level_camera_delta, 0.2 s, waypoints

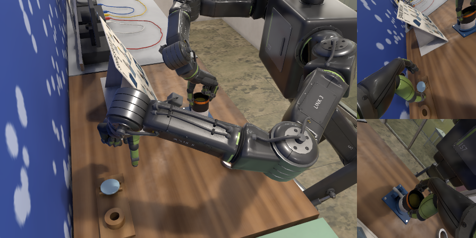R 72 572 830, 0 100 0, 84 0 55, 52, tips 15 13 124, 24 79 125, 6 80 125, -10 43 56, -22 42 51. L -123 506 519, 0 100 0, 48 0 -88, 66, tips 15 -6 124, 24 -87 126, 7 -88 125, -10 -40 66, -21 -39 59. Base. Camera 658, 0 62 78, 100 0 0

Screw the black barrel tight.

R500501500500518500485t502522497i499490499m500493499r500499500l500500500 L500500500500500500501t500500500i500500500m500500500r500499500l500500499 B500500500
